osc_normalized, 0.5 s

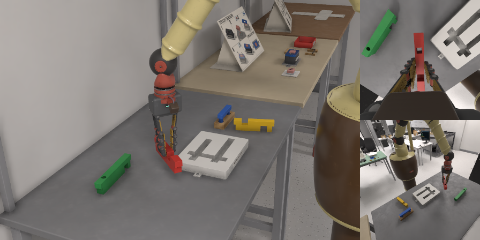R 630 171 129, 0 0 -100, -67 -74 0, 23. Base. Camera 36 1302 811, 39 -82 -42, -91 -42 -3

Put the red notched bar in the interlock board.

[-0.068, -0.384, -0.009, 0.012, -0.003, -0.507, 0.99, 0.000, 0.000, 0.000]
